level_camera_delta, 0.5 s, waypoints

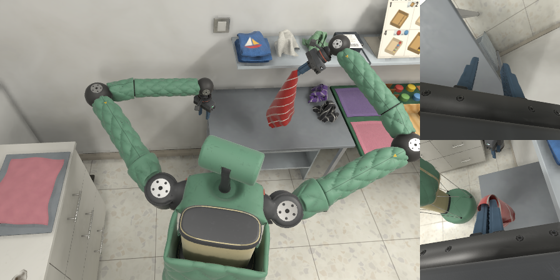R 431 931 1115, -70 71 -5, -8 -1 100, 2. L 7 1257 1139, 0 100 0, -79 -1 61, 40. Base. Camera 2120, 2 79 61, 100 -3 0

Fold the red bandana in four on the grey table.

R500499500500497499498 L503498500501503496500 B500500500
